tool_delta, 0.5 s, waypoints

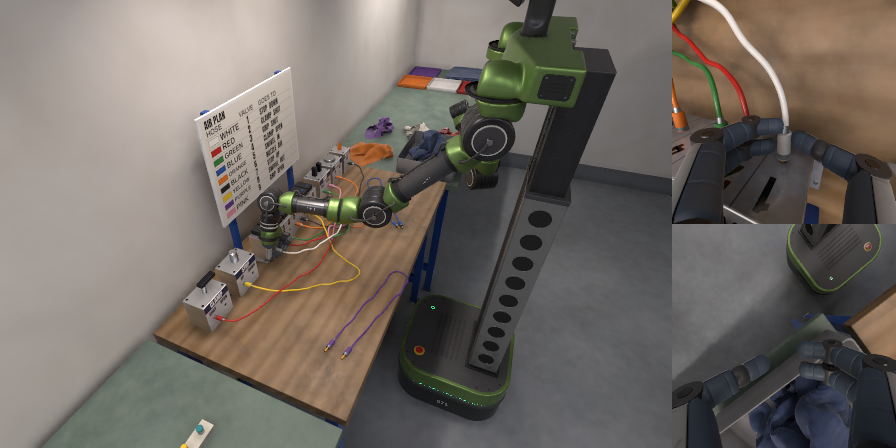R 603 867 1595, 8 99 -15, -86 0 -51, 27, tips 0 -22 129, 12 21 131, -12 21 130. L -225 932 1022, 16 94 30, -44 34 -83, 10, tips 0 15 130, 12 -9 132, -12 -15 131. Base. Camera 969, -2 62 78, 100 3 0

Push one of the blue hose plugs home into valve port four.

R500500500500500500501t500500500i500500500m500500500 L484501498500500500490t500489493i500511494m500508496 B500500501
